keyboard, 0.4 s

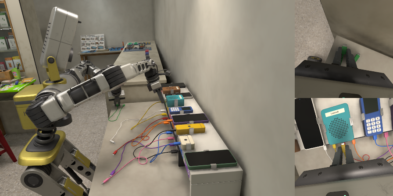R 55 443 1076, 33 94 1, 5 0 -100, 11. L -251 594 1409, -11 87 49, 98 0 22, 15. Base. Camera 610, -2 37 93, 100 6 0

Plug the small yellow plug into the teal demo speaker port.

R> d2 x11 L> x15
